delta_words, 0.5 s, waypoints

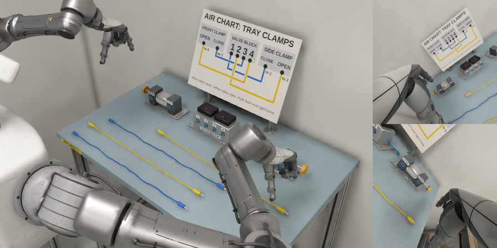R 245 890 859, 23 95 -23, 71 0 70, 71, tips 9 -10 133, 17 108 136, 6 47 81, -11 43 72. L -249 670 1260, -1 100 0, -67 0 -74, 72, tips 9 10 133, 16 -111 135, 7 -47 80, -11 -43 71. Base. Camera 1021, -2 61 79, 100 3 0

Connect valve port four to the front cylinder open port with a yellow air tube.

R right 3 down 23 away 4 close 25t503518499i500484497m500500500r500500500 L right 38 down 88 away 3 tipaway 4 cw 1 tipleft 4 close 27t503482499i500520497m500500500r500500500 B500500500
